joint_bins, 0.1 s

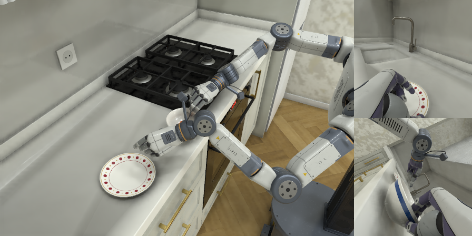R joints 97 -3 -109 66 -129 -1 -153, 635 274 51, 51 48 -71, -3 84 55, 3, tips 15 38 124, 23 54 125, 6 57 125, -10 43 56, -22 42 51. L joints 42 43 -4 86 13 -68 74, 703 538 88, 71 -10 -70, -36 -90 -23, 28, tips 15 -16 124, 15 -76 126, 6 -43 74, -10 -40 66, -21 -39 59. Torso joints 601. Base. Camera 317 1096 758, 33 -69 -64, -91 -42 -1

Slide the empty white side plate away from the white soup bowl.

128 128 128 128 128 128 128 0 128 128 128 128 128 128 128 128 128 128 128 128 128 128 128 129 127 126 125 124 128 129 69 128 129 128 128 124 128 128 128 128 128 128 128 128 128 128 128 128 128 128
